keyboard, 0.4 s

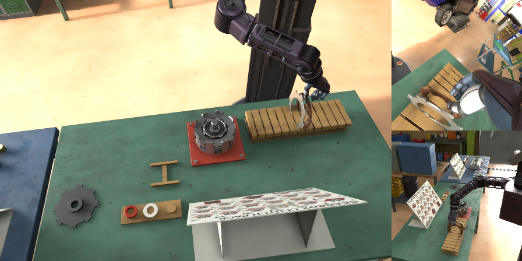R 351 751 660, -16 99 -1, 98 16 11, 11, tips 13 27 105, 20 51 105, 5 51 105, -8 34 56, -18 33 50. Base. Camera 912, -5 81 58, 100 6 0

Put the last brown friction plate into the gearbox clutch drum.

> f8 x11 thumb 0 8 0 index 0 -8 0 middle 0 -7 0
